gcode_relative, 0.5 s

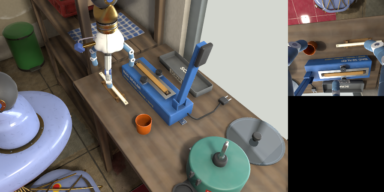R 391 -22 1011, -1 0 -100, 59 81 -1, 120, tips 0 -68 147, 59 34 147, -59 34 147. Base. Camera 112 -605 1562, 39 56 -73, 82 -57 0

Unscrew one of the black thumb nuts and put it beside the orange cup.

G91 G1 X35.8 Y5.3 Z-20.5 A-0.4 B0.3 C-58.0 S86.7
M100 (thumb) 0.0 10.5 0.1
M100 (index) -14.2 -8.7 -0.1
M100 (middle) 13.3 -8.7 -0.1
